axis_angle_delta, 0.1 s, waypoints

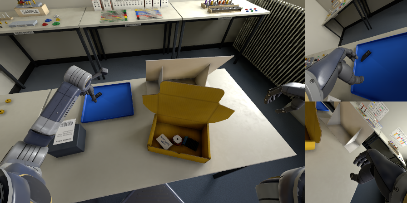R 410 -477 1051, 8 4 -100, 90 42 9, 32, tips 15 23 124, 21 70 125, 4 70 125, -12 71 122, -27 73 109. L 551 322 945, -1 -1 -100, -77 -64 1, 61, tips 15 -8 124, 24 -84 126, 6 -85 125, -10 -40 66, -21 -39 59. Base. Head 0 52. Camera 108 -1 1460, 62 0 -79, 0 -100 0

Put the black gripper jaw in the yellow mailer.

right position: 0.0 0.0 0.0; gripper: 3.1; thumb: 0.0 0.0 0.0; middle: 0.0 -0.1 -0.1; ring: 0.0 -0.1 0.0; little: 0.0 -0.1 0.0
left position: 3.0 4.0 -0.5; rotation: 0.03 -0.02 1.00 10.7; gripper: 6.1; thumb: 0.0 0.0 0.0; index: 0.0 0.0 0.0; middle: 0.0 0.0 0.0; ring: 0.0 0.0 0.0; little: 0.0 -0.1 -0.1
base: 0.0 0.0 0.0
head: 0.1 -0.2
